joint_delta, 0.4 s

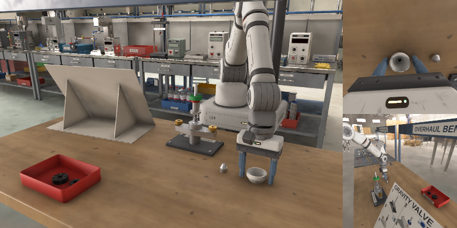R joints -27 43 94 0 43 26, 578 265 16, 0 0 -100, 1 -100 0, 68. Torso joints 505. Base. Camera 1275 421 420, -81 -50 -31, -52 85 -1

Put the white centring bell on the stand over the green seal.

R500500500500500500492 B500500500
